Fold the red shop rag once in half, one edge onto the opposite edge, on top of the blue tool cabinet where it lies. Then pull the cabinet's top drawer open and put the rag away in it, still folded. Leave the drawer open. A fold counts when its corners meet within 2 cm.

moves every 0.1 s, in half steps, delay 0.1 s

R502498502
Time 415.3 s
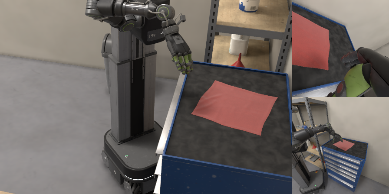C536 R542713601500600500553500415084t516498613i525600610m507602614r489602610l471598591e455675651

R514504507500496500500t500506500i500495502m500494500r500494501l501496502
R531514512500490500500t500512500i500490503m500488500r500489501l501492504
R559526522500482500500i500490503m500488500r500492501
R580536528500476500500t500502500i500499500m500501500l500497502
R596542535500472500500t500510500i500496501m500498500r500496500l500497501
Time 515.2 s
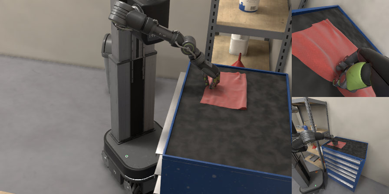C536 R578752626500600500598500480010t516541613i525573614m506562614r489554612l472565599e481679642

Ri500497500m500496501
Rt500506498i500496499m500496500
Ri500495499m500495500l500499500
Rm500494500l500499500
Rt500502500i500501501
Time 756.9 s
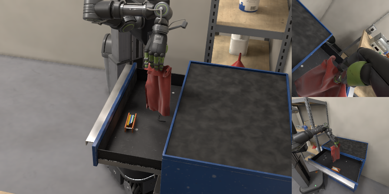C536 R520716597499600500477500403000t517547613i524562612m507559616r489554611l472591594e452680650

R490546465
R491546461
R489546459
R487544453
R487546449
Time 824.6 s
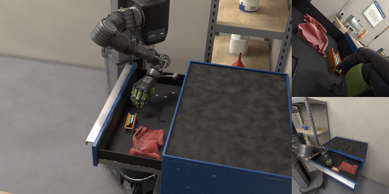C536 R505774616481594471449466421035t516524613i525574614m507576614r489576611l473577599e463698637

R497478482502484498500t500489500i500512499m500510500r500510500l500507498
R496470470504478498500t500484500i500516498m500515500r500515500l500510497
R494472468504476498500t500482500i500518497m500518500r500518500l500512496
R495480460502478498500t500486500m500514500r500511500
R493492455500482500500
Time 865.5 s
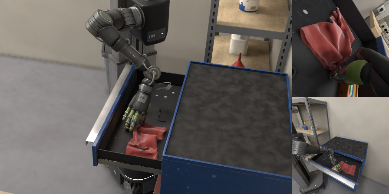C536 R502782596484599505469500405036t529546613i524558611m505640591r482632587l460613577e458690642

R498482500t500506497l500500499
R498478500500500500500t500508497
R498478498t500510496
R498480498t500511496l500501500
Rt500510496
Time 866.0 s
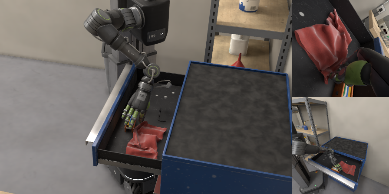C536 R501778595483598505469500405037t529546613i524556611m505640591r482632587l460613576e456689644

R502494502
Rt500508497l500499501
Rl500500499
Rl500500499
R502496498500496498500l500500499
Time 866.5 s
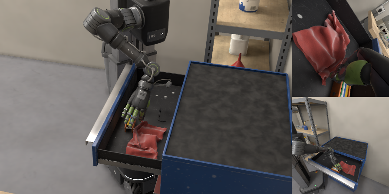C536 R501777595483598506469500405036t529546613i524557611m505640591r482632587l460613577e455688644

R505490492500488496500t500507497l500500501
R507484484500480494500l500500501
R509478481499474492500e465512516
R509480481499474492500t500508497
R509482485501478492500t500509496l500500499
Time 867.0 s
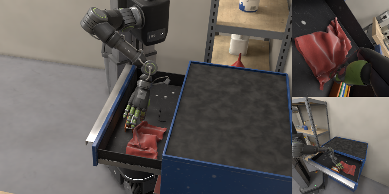C536 R502774591487599503482501402037t529546612i524557611m505640591r482632587l460613577e449690647

R507488490500486496500
R504494496l499501498
Rt500509496l499502497
Rt500510496
hold
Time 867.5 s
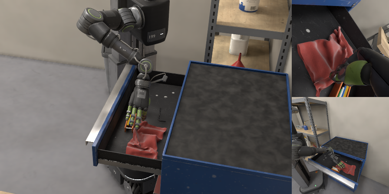C536 R503772590490599503490502400036t529546612i524557611m505640591r482632587l460613577e448690647

Rt494499501i500503501m500493508
Rt490490502m501489510
Rt492492501m502489510
Rt496488501i501501500m502488509
Rt498480502m502488508
Rt498477502m503487507
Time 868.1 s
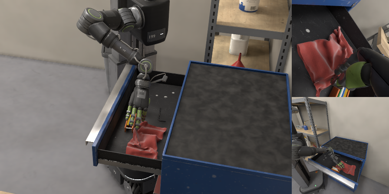C536 R503772590489599503490502400041t521537614i525560612m507627603r482632587l460614577e448690647

Rt497476501m502487506
Rt497476499i500499500m501486506
Rt497480498m500486505
Rm500486504
Ri500501500m500486503
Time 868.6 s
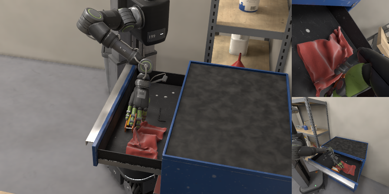C536 R503772590489599503490502400063t517504615i525560612m509606613r482632587l460614576e448690647

Rm500487502
Rm499489502
Ri499500500m499489501
Ri499499500m499490501
R500502502m500490501
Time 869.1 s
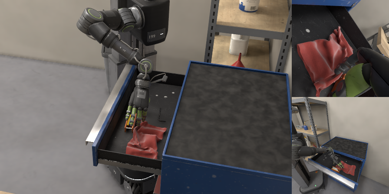C536 R503772590489599503490502400059t516499614i525561612m508588616r482632587l459614576e448690647

R500504502i501500500m500490500
R500504502m500490500
R502504500i500501500m499490499
Rm499490499
R502504502m499490499
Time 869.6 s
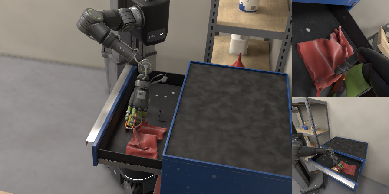C536 R503773589489599503490502400052t516499614i525561612m507573616r482632587l459614576e448690647

R502504502i500499500m499491499
Rm500492499
Ri500499500m500495499
Ri500501500m500497499
Ri500501500
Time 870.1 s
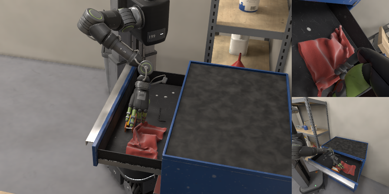C536 R503774589489599503490502400046t516499614i525560612m507561615r482632587l459614576e449691647

hold
R500500502
R500508502
R500514502
R500518502
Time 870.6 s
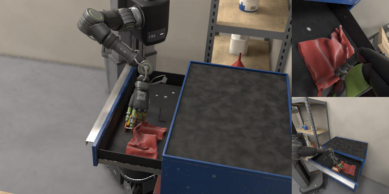C536 R503775590490599503490502400044t516499614i524558612m507561614r482632587l459614576e449691646

R500518502
R498520502
R500520502
R500520502
R500516502
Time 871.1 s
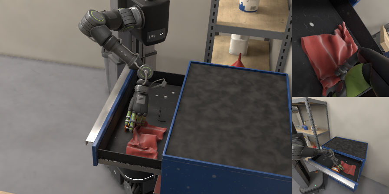C536 R503780590489599503490502400044t516499614i524558612m507561614r482632587l459614576e451692645

hold
R500502502
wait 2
Rt500506499i500501500m500499500
Rt500516500
Rt500523500
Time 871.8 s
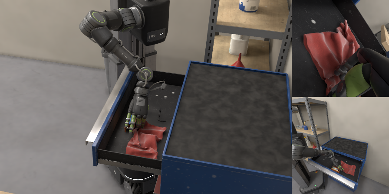C536 R503782590489599503490502400038t516505614i524557611m507560614r482632587l459614576e451692645

Rt500522500i501503501
hold
hold
hold
hold
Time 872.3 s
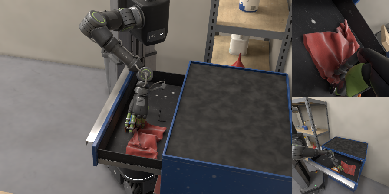C536 R503782590489599503490502400017t516526614i525559612m507560614r482632587l459614576e451692645

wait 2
Rt500511500i499496499m500495498
Rt500517499
Rt502524495
Rt505527491
Rt507528487
Rt507527486
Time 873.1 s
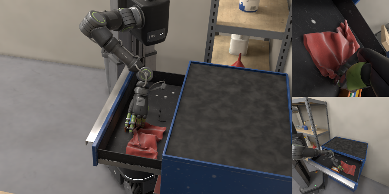C536 R503782590490599503490502400000t517544612i525559612m507555613r482632587l459614576e451692645

Rt507525487i500496499
hold
hold
hold
R502494502
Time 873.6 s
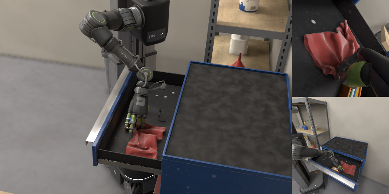C536 R503782590489599503490502400000t518551610i526564613m507557613r482632587l459614576e451692645

R502490502
R502486504
R500484504
R502484504
R502484502
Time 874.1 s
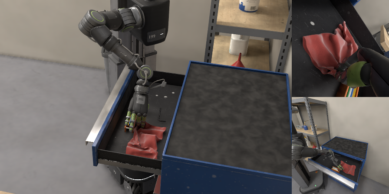C536 R503779590490599503490502400000t518552610i527565613m507557613r482632587l459614576e450691646

R502484504
R502484504
hold
hold
hold
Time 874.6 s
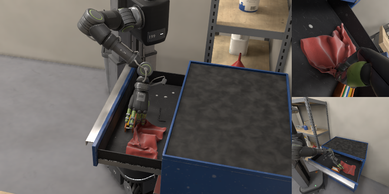C536 R503777590489599503490502400000t519553610i527565613m507557613r482632587l459614576e449691647

hold
hold
hold
hold
hold
hold
hold
hold
Ri498491498
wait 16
R504498500500494500500
R508500499502486500500e492508501
R512502499502478500500
R514504499502474500500
R514504499502472500500
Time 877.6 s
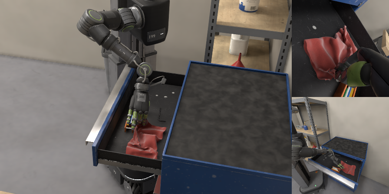C536 R504777590489599503500503400000t519554609i527566613m507557613r482632587l459614576e448692647

R514502497504472500500
R512502499504478500500
R510500499502484500500
R506500500
hold
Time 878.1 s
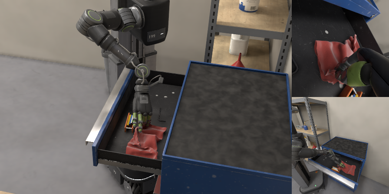C536 R507778589488599503519505402000t519554609i527566613m507557613r482632587l459614576e447692647

hold
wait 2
R500504502
R500510504
R500514504
R500514504
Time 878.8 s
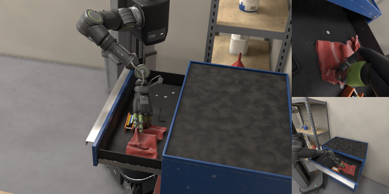C536 R507779589488599503519505402000t519554609i527566613m507557613r482632587l459614576e448692647

R500512502
R500512502
hold
hold
R500502502
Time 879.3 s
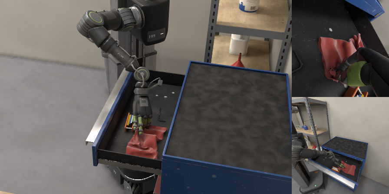C536 R507782590488599503519505402000t519554609i527566613m507557613r482632587l459614576e448693646

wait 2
Rt498486504i498498500m500501501
Rt500489502
Rt500489502
Rt499487502
Rt498484502
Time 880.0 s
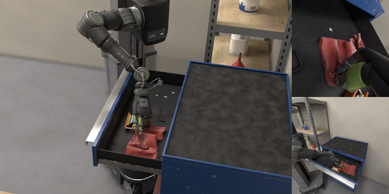C536 R507782590488599503519505402002t518542612i525563613m507557614r482632587l459614576e448693646

Rt498485502
hold
hold
hold
hold
R502490502
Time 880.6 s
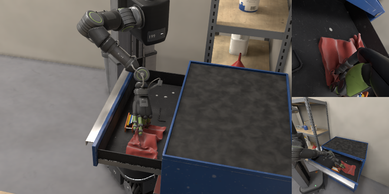C536 R507782590488599503519505402016t516528613i525563613m507557614r482632587l459614576e448693646

R502482502
R502476502
R500474502
R500472502
R500474502
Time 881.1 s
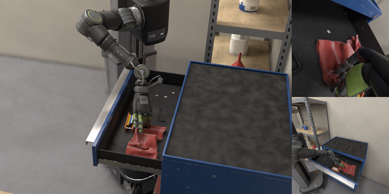C536 R507778590488599503519505402017t516528614i525563613m507558614r482632587l459614576e446692648

R500478504
R499480508498502500500
R499484510494510498500e487508507
R497488514488518497500e490510505
R495494520484524497500e492510503
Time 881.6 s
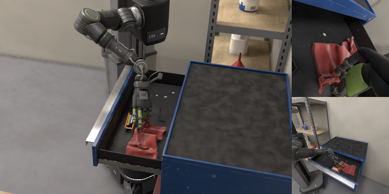C536 R506773591490599501515503401017t516528614i525563613m507558614r482632587l459614576e443693650

R494496524480530497500e498506500
R494496526478532496500e502504496
R494496528478532496500
R492498528478532496500
R492498528478532496500
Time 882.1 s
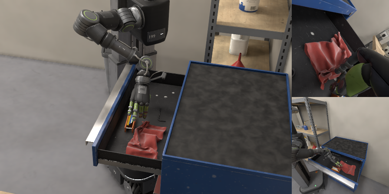C536 R504772596491599487490486401017t516528614i525563613m507558614r482632587l459614576e444693649

R494498528480532497500
R496498526482530495500
R497498520486522497500
R497498514490514499500
R500498506494508500500
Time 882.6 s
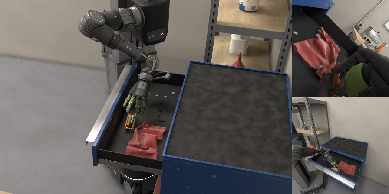C536 R503772601490596474468472410017t516528614i525563613m507558614r482632587l459614576e451692645

hold
hold
hold
R499502510502498506500
R497504518501496514500
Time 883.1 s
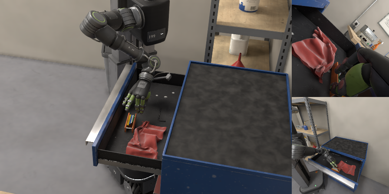C536 R502772602488596473466470411017t516528614i525563613m507558614r482632587l459614576e452692644

R496508530500494524500
R496508536500494530500
R493512542502494536500
R493512544502492536500
R493512542502492536500
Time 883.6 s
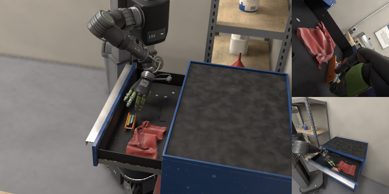C536 R500774610467590472479464409017t516528614i525563613m507558614r482632587l459614576e463690640

R493510540502492532500e569490487
R494510532502496526500e563488490
R496506522501498518500e550490495
R497502512e528496500
R500500504500500504500e512496501
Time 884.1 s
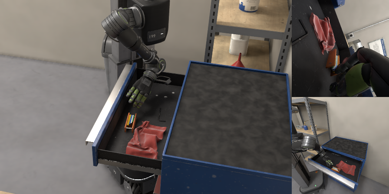C536 R498776617451582471489461408017t516528614i525563613m507558614r482632587l459614576e476688638

R500498502
R502498502
hold
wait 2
Re476518494
Re457538491
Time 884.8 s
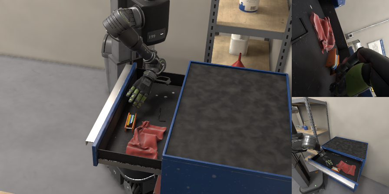C536 R498776617451582471490462408017t516528614i525563613m507558614r482632587l459614576e475689638

Re446550492
Re448550496
Re452546499
R502494500500500496500i500510501m500509499r505472520l505486514e458534505
R504482496503502490500t500494500i500515501m500516500r507448524l513465522e465500510
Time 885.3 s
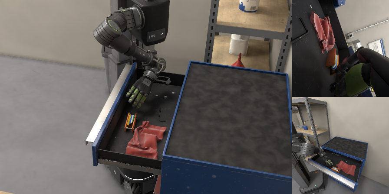C536 R498776617451582472490462408017t516528614i525563613m507558614r482632587l460614576e463700637

R507464490505506482500t500489500i500520501m500520501r506457520l512472519e467472518
R507446484508512474500m500515501e460454527
R507438480508514468500m500512500r501492501e441462538
R504436478508514465500
R496438474510506469500i500502500l500499500
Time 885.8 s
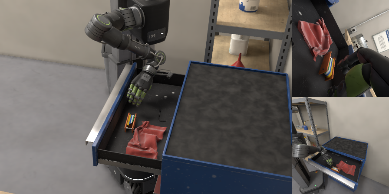C536 R500766613466592479476470408048t516517614i525582614m507581615r489585611l472585597e451693644

R484444467508490476500e393574563
R476450464505476484500
R470458464503468488500l500499500
R468462464503468490500e446648586
R463462461501468490500l500499501
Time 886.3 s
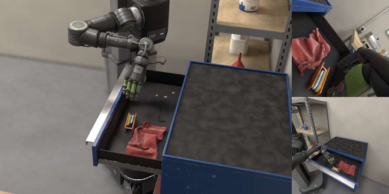C536 R496754605485597483485480403050t516517614i525583614m507583614r489584611l472583597e429721662

R457460457501466492500
R453460453501462490500
R453462453503462490500l500501500
R449466452501462490500
R449470454499462492500
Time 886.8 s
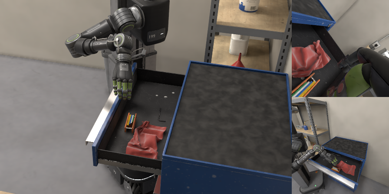C536 R485745594499598483512483402050t516517614i525583614m507583614r489584611l472583597e428736675

R447478454498460494500
R445484456496460496500e506510498
R443490456496460498500e500494494
R441492456494460498500e495482492
R439494456496460500500e495472480
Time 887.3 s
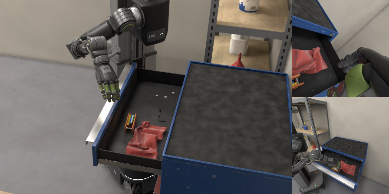C536 R472740583510598483543480412050t516517614i525583614m507583614r489584611l472584597e428736675

R439496456496460498500e498466470
R441494456496460498500e499452462
R441494456494460498500e499436460
R443496458494462500500e505426450
R447496460496464498500
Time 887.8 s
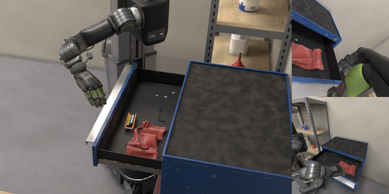C536 R457739572518597484569476432050t516517614i525583614m507583614r489584611l472584597e428723666

R458496469498470498500
R467494478496480500500
R481496489
hold
R500496502
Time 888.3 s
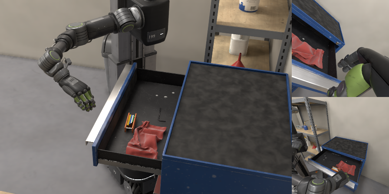C536 R449739566522597486581474447050t516517614i525583614m507583614r489584611l472584597e432710657

hold
R502498502
hold
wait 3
R504498504
hold
